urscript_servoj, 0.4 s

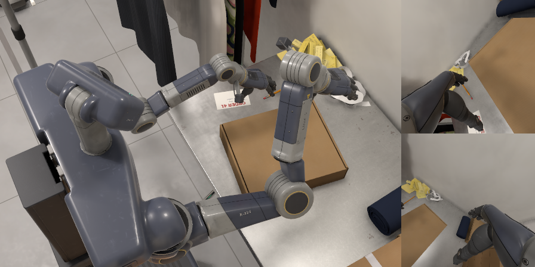R joints 7 93 -33 69 34 -115 31, 585 -93 1313, 0 0 -100, 100 0 0, 96, tips 15 -12 123, 21 106 124, 4 106 125, -13 107 122, -28 104 102. L joints 25 32 -28 73 20 -63 -15, 620 235 891, 6 7 -100, -96 26 -4, 96, tips 15 12 123, 21 -106 124, 4 -106 125, -13 -107 122, -28 -104 102. Torso joints 654. Camera -24 -632 2413, 23 46 -86, 88 -47 -2
servoj([0.1161, 1.6295, -0.5738, 1.2126, 0.5988, -2.0104, 0.5453]) # right
rq_move(0) # right
set_thumb([0.015, -0.012, 0.123]) # right
set_index([0.021, 0.106, 0.124]) # right
set_middle([0.004, 0.106, 0.125]) # right
set_ring([-0.013, 0.107, 0.122]) # right
set_little([-0.028, 0.104, 0.102]) # right
servoj([0.4337, 0.5670, -0.4833, 1.2795, 0.3414, -1.0937, -0.2652]) # left
rq_move(0) # left
set_thumb([0.015, 0.012, 0.123]) # left
set_index([0.021, -0.106, 0.124]) # left
set_middle([0.004, -0.106, 0.125]) # left
set_ring([-0.013, -0.107, 0.122]) # left
set_little([-0.028, -0.104, 0.102]) # left
set_torso([0.654])

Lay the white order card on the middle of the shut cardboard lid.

servoj([0.1165, 1.6282, -0.5742, 1.2133, 0.5985, -2.0097, 0.5453]) # right
servoj([0.4230, 0.4663, -0.1728, 1.1930, 0.3247, -1.0632, -0.6174]) # left
